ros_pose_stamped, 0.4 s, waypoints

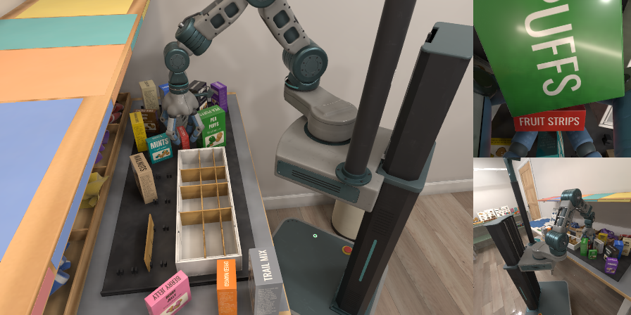R 482 194 85, 2 3 -100, -15 99 3, 53, tips 0 -36 157, 37 0 157, 0 35 157, -36 0 157. Base. Camera -158 868 704, 42 -66 -62, -85 -53 -1
pose: {position: {x: 0.4824, y: 0.1945, z: 0.0847}, orientation: {x: -0.073, y: 0.997, z: 0.015, w: 0.013}}
gripper: {position: 0.0527}
thumb: {thumb_x: 0.0000, thumb_y: -0.0364, thumb_z: 0.1570}
index: {index_x: 0.0366, index_y: 0.0000, index_z: 0.1570}
middle: {middle_x: 0.0000, middle_y: 0.0353, middle_z: 0.1570}
ring: {ring_x: -0.0355, ring_y: 0.0000, ring_z: 0.1569}
base: {forward: 0.0000, left: 0.0000, turn_left: 0.000}

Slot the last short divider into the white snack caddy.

pose: {position: {x: 0.4815, y: 0.1939, z: 0.1117}, orientation: {x: -0.073, y: 0.997, z: 0.009, w: 0.014}}
gripper: {position: 0.0530}
thumb: {thumb_x: 0.0000, thumb_y: -0.0359, thumb_z: 0.1579}
index: {index_x: 0.0363, index_y: 0.0000, index_z: 0.1575}
middle: {middle_x: 0.0000, middle_y: 0.0360, middle_z: 0.1576}
ring: {ring_x: -0.0368, ring_y: 0.0000, ring_z: 0.1569}
base: {forward: -0.0001, left: 0.0000, turn_left: 0.000}
